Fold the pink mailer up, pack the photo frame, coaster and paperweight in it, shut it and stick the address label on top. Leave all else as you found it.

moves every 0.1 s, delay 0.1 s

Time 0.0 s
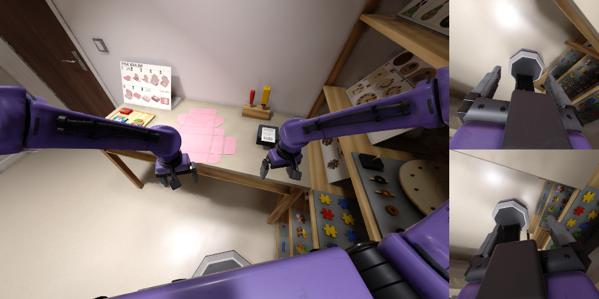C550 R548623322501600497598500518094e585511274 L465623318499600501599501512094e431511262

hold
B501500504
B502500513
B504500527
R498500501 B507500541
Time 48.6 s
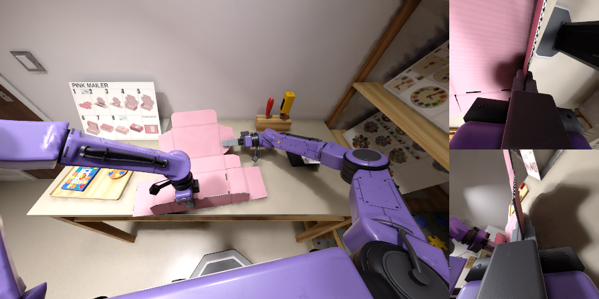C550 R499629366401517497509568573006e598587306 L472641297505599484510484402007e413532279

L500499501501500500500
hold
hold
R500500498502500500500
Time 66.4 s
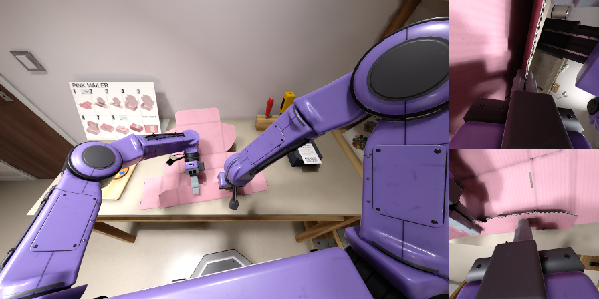C550 R502643319485597519598512517000e554519294 L474642312515560422504420440007e427570296

hold
R500499500
R500499499
hold
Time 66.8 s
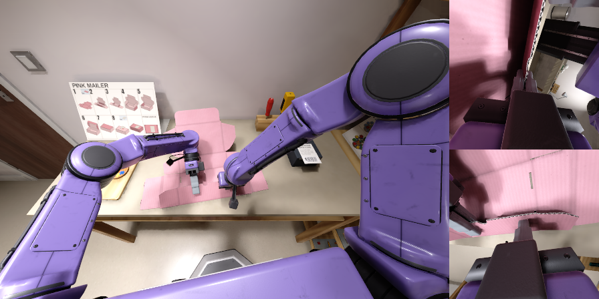C550 R502643319485597519598512517000e554519294 L474642312515560422504420440007e427570296

L500500500
L500500500500500500500
hold
R500500501 L500500500500500500509
R499501501
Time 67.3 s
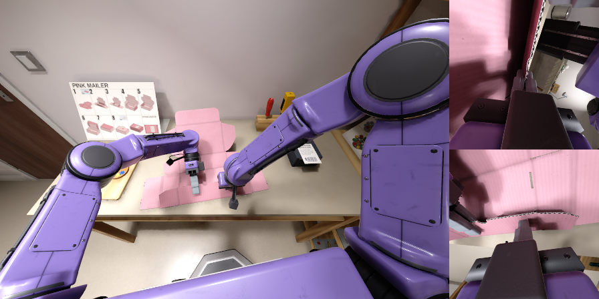C550 R502643319485597519598512517000e554519294 L474642312515560422504421439007e427569296

R499502502 L499500500500500500514
R498503502 L499499500500501500508
R498504502 L499499501
R498504502499501500500 L500499501499500500507
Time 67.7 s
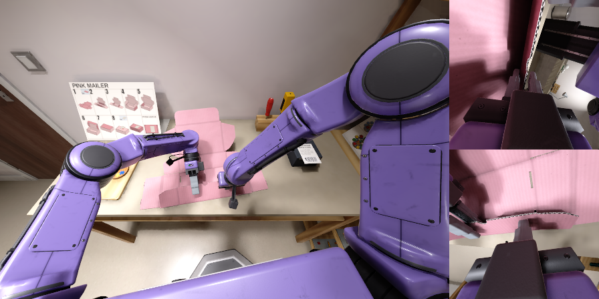C550 R501643319485597519598512517000e554520294 L474642312515561422504421439016e427569296

hold
L500500501
hold
hold
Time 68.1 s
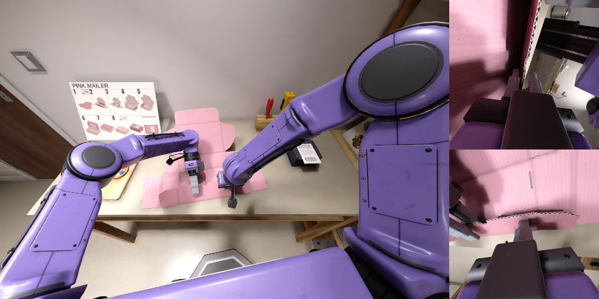C550 R501643320485597519598512516000e554520295 L474642313515560421504420440023e427570297

hold
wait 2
L498493510
L496485519501500500503
R498503501 L494478526502497499500
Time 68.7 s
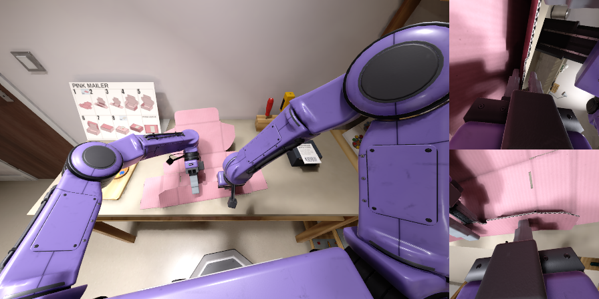C550 R501643320485597519598512516000e554520295 L474641315515560421504420440023e429569297

L492476525503494497504
R498504501 L489475524505490495500
R498504501 L485475522507486493503
R498504501 L480475519508485493500
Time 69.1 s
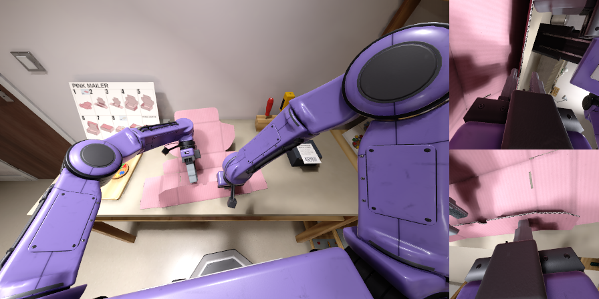C550 R501643320485597519598512516000e553520295 L471632324524563426507423436033e424565296

R499505502 L477476515508485493500
R499506502 L476479510507487494500
R499506503 L478484506505489495500
L486491503503493496500
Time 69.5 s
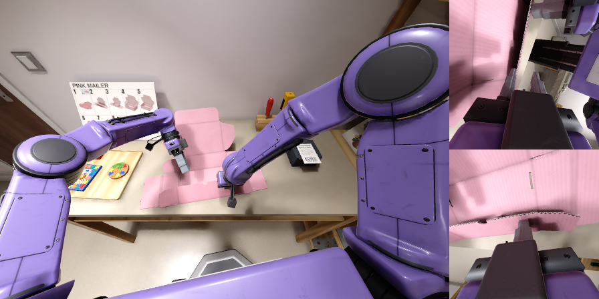C550 R501644320485597519598512516000e553520295 L463623329542567439513429431033e411558291

L493497502501497498505
hold
hold
R500505501 L500500501500500500497
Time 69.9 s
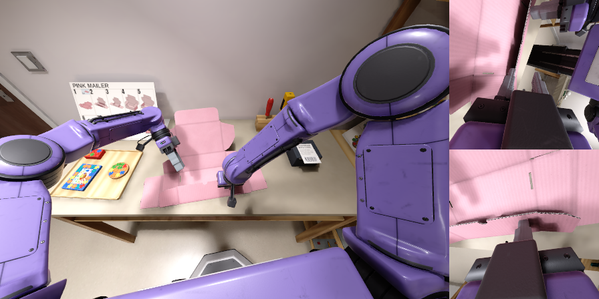C550 R501644321485597519598512516000e553521295 L460621329546567442514430430038e409557289

hold
hold
L500501501
hold
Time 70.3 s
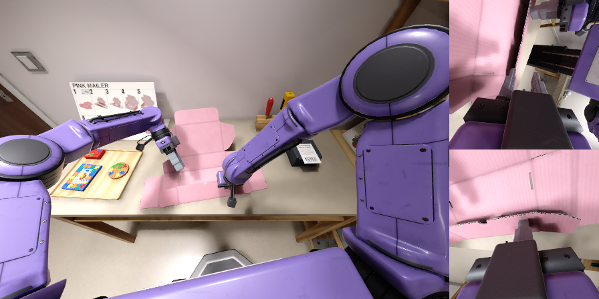C550 R501644321485597519598512516000e553520295 L460621329546567442514430430035e409557289

hold
hold
hold
L500501502
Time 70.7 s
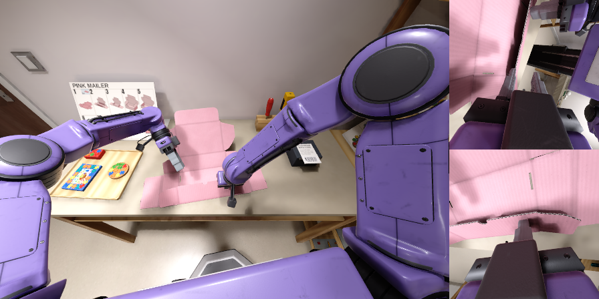C550 R501644321485597519598512516000e553521295 L460621329546567442514430430035e409557289

hold
hold
hold
hold
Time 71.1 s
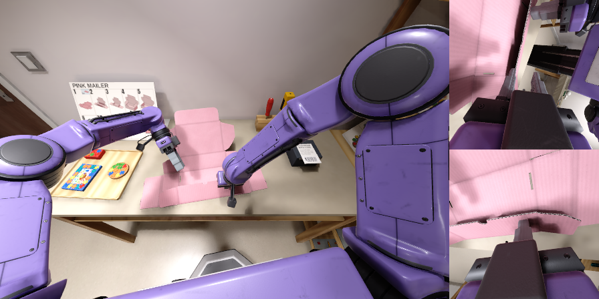C550 R501644321485597519598512516000e553521295 L460622329546567442514430430035e409557289

R500506502
R499508503
R499510504
R500512505
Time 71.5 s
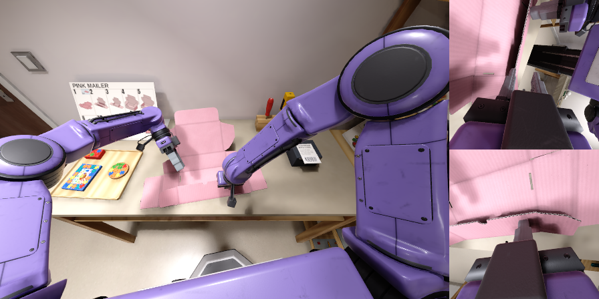C550 R500644321485597519598512516000e552521296 L460622329546567442514430430035e409557290

R500501501500500500500
R500500501499500500500
hold
hold
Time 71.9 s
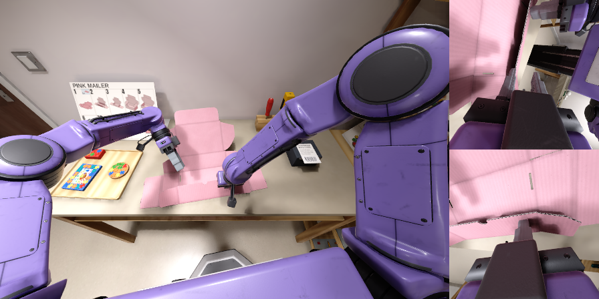C550 R501644321485597519598512516000e553520295 L460622329546567442514430430035e409557289

hold
hold
hold
R500501498499500499500 L492498503501497498503
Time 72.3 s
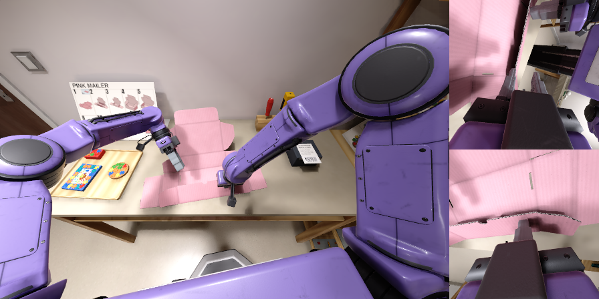C550 R500644321485597519598512516000e553520295 L460622329546567442514430430035e409557289

R500499496 L484496505502494495507
R499497494 L477493507503491493500
R498496493 L475493507503490492505
R498495491499499500500 L473494508503488491500
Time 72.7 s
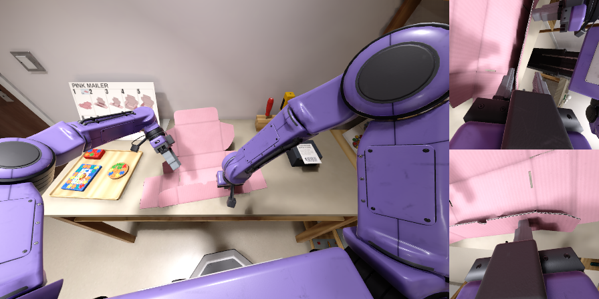C550 R500643319485597519598512516000e553519294 L454620331555565448515431429047e402557285

R500495489 L472496509504487490506
R502495488 L472497511504486490500
R502495488 L473496513504485489506
R503495487 L475497516504485489500
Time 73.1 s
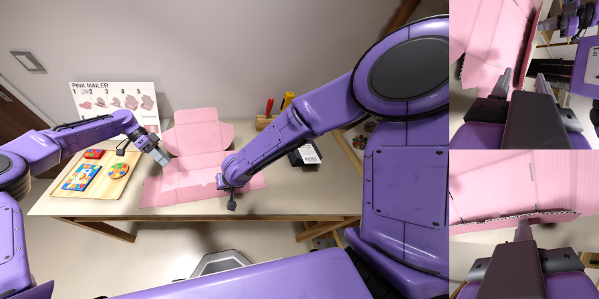C550 R500641315485597518598512517000e554517291 L444618334570560462519432429059e393559279

R503495487e500493492 L477498519505484488500
R504496486 L481499521504484488500
R503497485 L484500523504483487503
R503499485e494494490 L486502523503483487500
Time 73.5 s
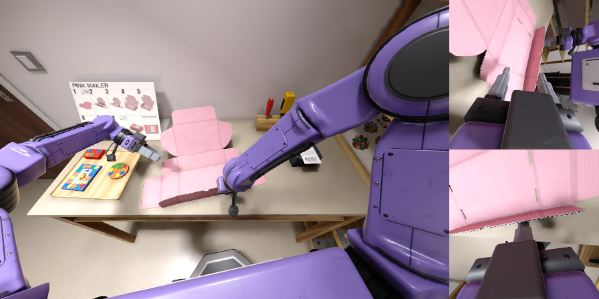C550 R501639310485597518598512517000e553514288 L436617342585549480523433429062e388565276

R503501485 L486505522502483487500
R503503486e491496491 L487507521502484488500
R504504488 L487509521502484488500
R505503489 L488511520502485489500
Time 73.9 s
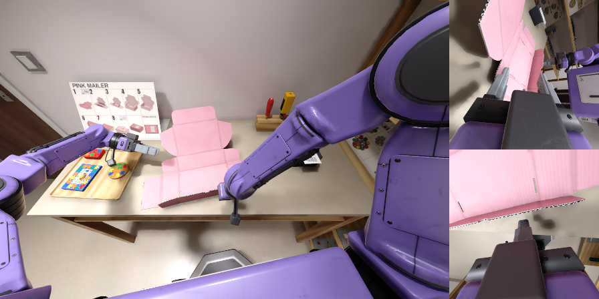C550 R503639305485597518598512517000e550512284 L430619350594535500526431433062e387572275

R507503490 L489512518502486489503
R508504491e497499497 L492513517502487490500
R508504493e502501502 L493514515502488491500
R508504494e508503507 L495513514501489492500
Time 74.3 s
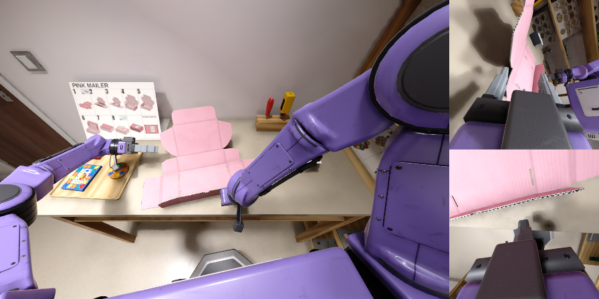C550 R505641302485597518598512517000e548512283 L426623357596522518528429436065e387580275

R508504496 L495511513501490493500
L497506508
R503501498 L498503504
hold
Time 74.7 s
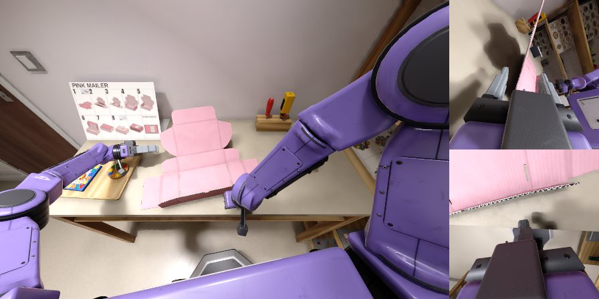C550 R507642300485597518598512517000e550512284 L424626361595514528529427438065e388584275

L500500500
hold
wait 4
L500499499
hold
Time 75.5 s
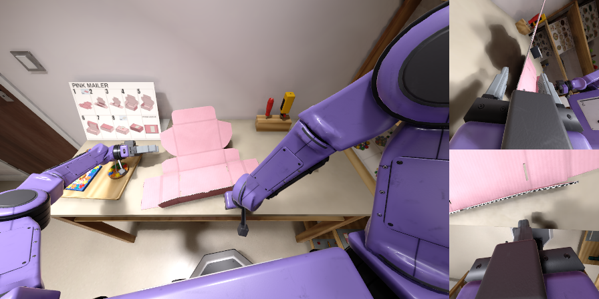C550 R507642300485597518598512517000e550512284 L424626361595514528529427438065e388584275

hold
L501500499
hold
hold
R501501500501496499514 L502500500500500499503
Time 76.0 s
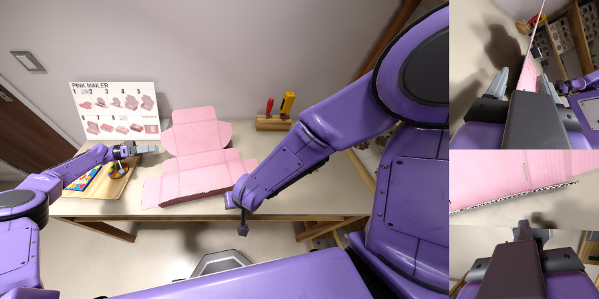C550 R507642300485597518598512517000e550512284 L424626361595514528529427438065e388584275

R503501501501492498508e502501502 L503501501501500499497
R505501501500489497500 L506501502502500499500
R506501501500487497504 L508500503502500499497
R506502501501485497500 L509500503502500499500
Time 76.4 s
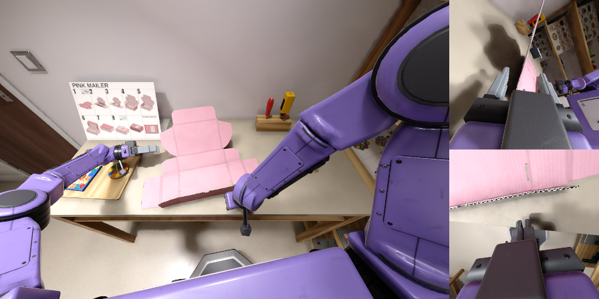C550 R509642300486598517596509527006e551512284 L425627361595513528528428437058e388585275

R506503501501484497503 L509500504502500499497
R507503501501483496500e505502505 L510500504502500499500
R507503502500482496505e511504508 L511501504502501499497
R508503502500481496500 L511501503502501499500
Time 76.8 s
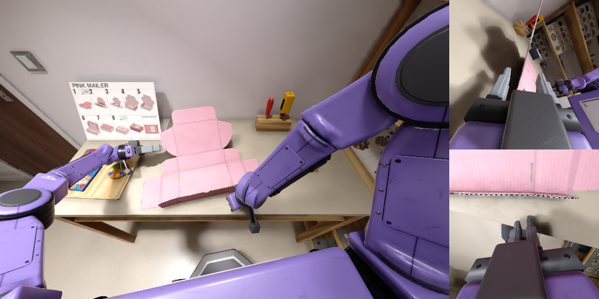C550 R511643300487598515588504546018e553513286 L429627362595511528527429435052e390586277

R508504503501480496504 L511501503503500498496
R508503503501479495500e504503505 L511500504503500498500
R508503503501479495506 L511501503503500498497
R509502503501479495500 L512500504503501499500
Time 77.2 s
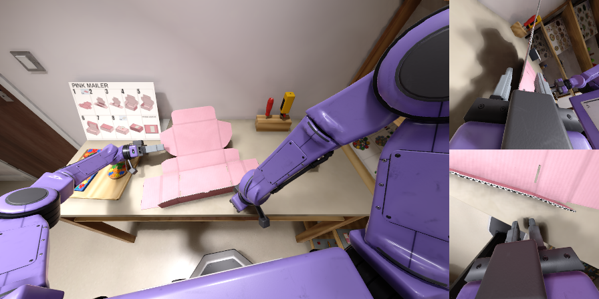C550 R515644301489599513574500568028e555514288 L433627363596508528525431432045e392587278

R509503503501478495504 L512501503503500499497
R509502503501478495500e515506508 L513500503502501499500
R508503503501478495505 L513500503501501498496
R508502503501478495500 L513500503
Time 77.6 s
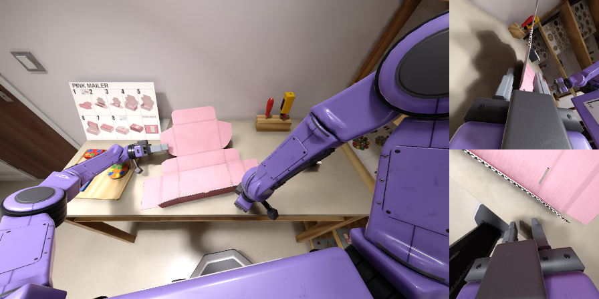C550 R518646302492599511552495585037e560516290 L437627364596505527523433430038e394588279

R508502503501478495505 L513501503500501498497
R508502503501479495500 L513500503
R508502502501479495504e514507507 L512500503500501499497
R508502502501480495500 L511500503501501499500
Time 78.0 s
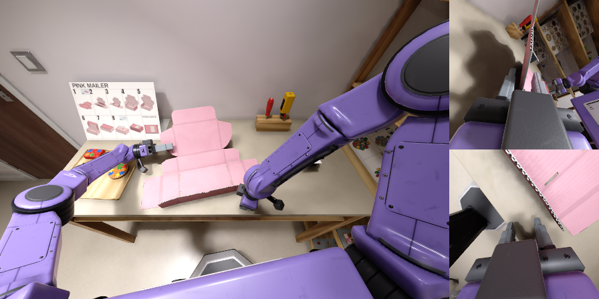C550 R522646303495599510526491596046e565518293 L442627366597503526521432430032e396589281

R508502502501481496503 L510501503501502499497
R507502502501482496500 L509501502
R506502501500483496504 L509501502500501499500
R506501501500485496500 L508500502
